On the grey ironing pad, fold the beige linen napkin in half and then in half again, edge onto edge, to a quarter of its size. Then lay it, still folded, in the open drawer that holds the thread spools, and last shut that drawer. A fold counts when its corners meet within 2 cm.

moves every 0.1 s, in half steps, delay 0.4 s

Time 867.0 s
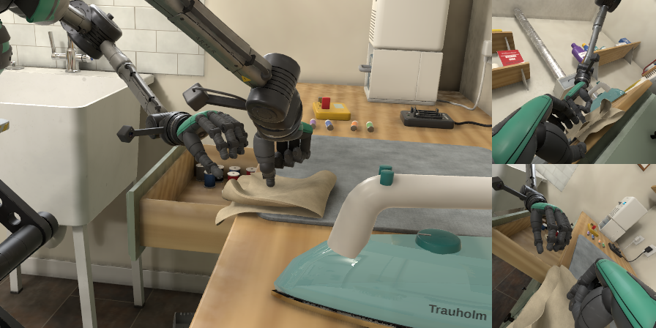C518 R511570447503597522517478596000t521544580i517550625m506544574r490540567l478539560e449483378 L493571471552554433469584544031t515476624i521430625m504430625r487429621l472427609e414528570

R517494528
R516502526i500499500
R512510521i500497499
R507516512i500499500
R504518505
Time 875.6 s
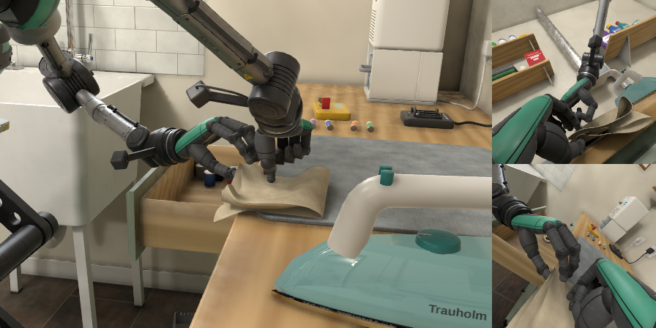C518 R512570452503598522517478596000t521544580i517548625m506544574r490540567l478539560e450484381 L502568458576542451465591524019t515470624i521436625m504435625r487437621l472435609e404556552

hold
Ri500499500
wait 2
Ri500499500 L499504498
L497508499
L498510501
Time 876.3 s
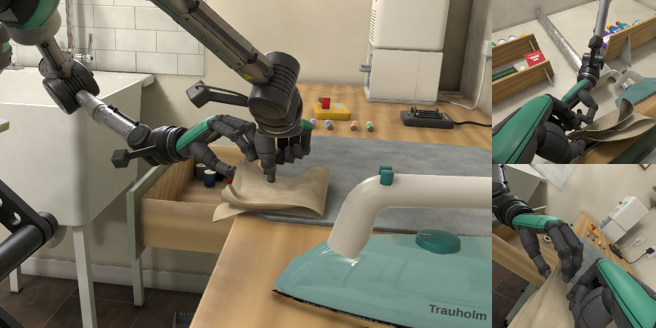C518 R512570452503598522517478596000t521544580i517548625m506544574r490540567l478539560e450484381 L503567458577542451465591524023t515472625i521434625m504434625r487433621l473432609e404556551

L500510500
L502508499
L502506499
hold
hold
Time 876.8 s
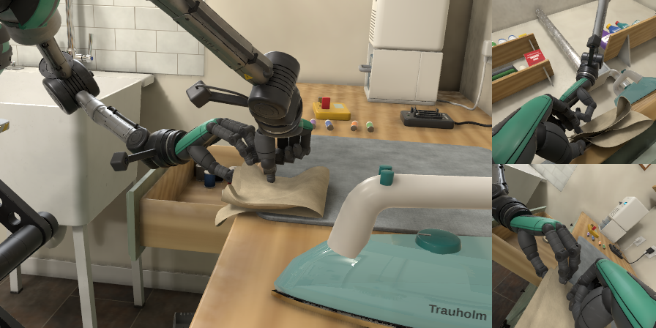C518 R512570452503597522517478596000t521544580i517548625m506544574r490540567l478539560e450484381 L503569458577542451465591524023t515472625i521434625m504434625r487433621l473432609e404556551

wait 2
L498500501t500494500i500504500m500504500r500505500l500505500
L498502501
L498504501t500494500i500504500m500504500r500505500l500505500
L498504501t500495500i500504500m500504500r500505500l500505500
L498504501t500495500i500504500m500504500r500505500l500505500
L498504501t500495500i500505500m500505500r501505500l500505500
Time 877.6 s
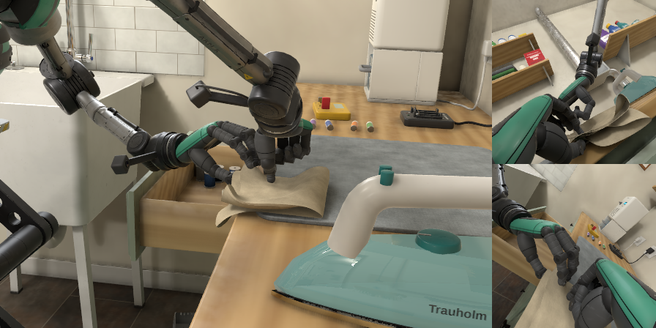C518 R512570452503597522517478596000t521544580i517548625m506544574r490540567l478539560e450484381 L503570458577542451465591524021t515471625i521435625m504435625r487434621l473433609e405556551

L498504501t500495500i500505500m500505500r501505500l500505500
L499504503t500494500i500505500m500505500r500505500l500505500
L499504503t500493499i500506500m500505500r500505500l500505500
Ri500499499 L498504501t500492499i500507499m500505500r500505500l500505500
Lt500496498i500509498m500506499r500505500l500505500
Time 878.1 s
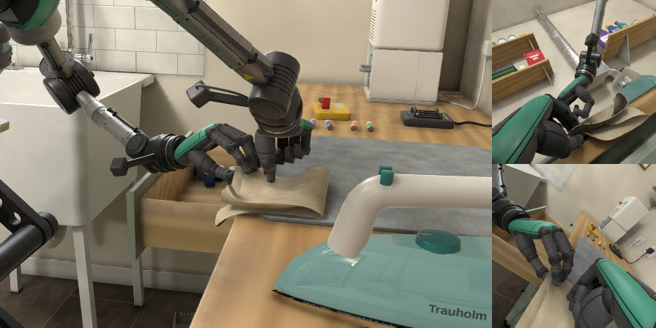C518 R512570452503597522517478596000t521544580i517548625m506544574r490540567l478539560e450484381 L502571458577542451465591524006t515463625i521442625m504442625r487443621l472442609e405556551

L500502500i500504499m500507499
Ri501496499 Lt500490497i499506498m500503498
Ri501495498 Lt501481494i499509496m500504497
Ri501493498 Lt502473491i499513495m501506496
Ri500496498 Lt502472489i499514494
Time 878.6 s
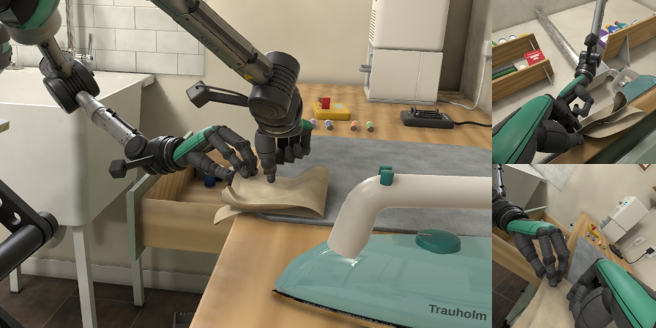C518 R512570452503597522517478596000t521544580i517548624m506544574r490540567l478539560e450484381 L502572458577542451466591524002t515463626i522445627m504446627r487451622l472450609e404556552

Lt502473490
Ri501496498
hold
hold
hold
